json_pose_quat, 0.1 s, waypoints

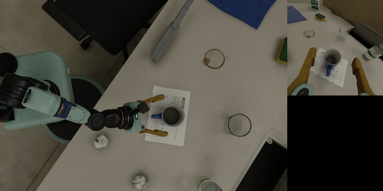R 451 -150 172, 84 -9 -54, -11 -99 0, 100. Camera 397 -168 1000, 1 11 -99, 98 -19 -1
{"arm": {"position": [0.451, -0.150, 0.172], "rotation": [0.027, 0.876, -0.048, 0.479], "gripper": 0.100}}

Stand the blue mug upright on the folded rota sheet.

{"done": true}
